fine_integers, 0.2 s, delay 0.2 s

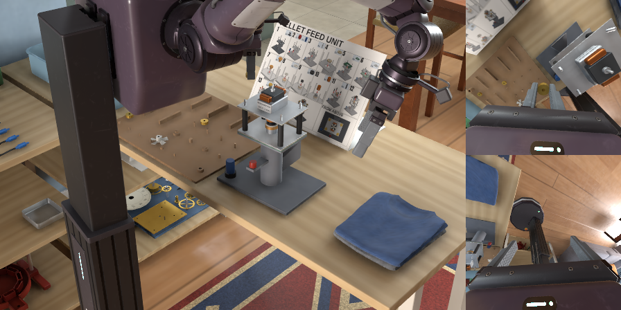R 271 -439 1209, -36 17 -92, -73 -67 16, 110. L 424 158 1055, 0 0 -100, -51 -86 0, 23. Base. Camera -538 -1252 1914, 45 70 -55, 84 -55 -1
27147,-43851,120884,-27903,12783,6446,11000,42418,15794,105521,-30279,8350,-15,2311,0,0,0

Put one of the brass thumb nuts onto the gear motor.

27115,-43934,120807,-27893,12783,6465,11000,46661,7592,108728,-30823,6238,0,980,1,-10,2
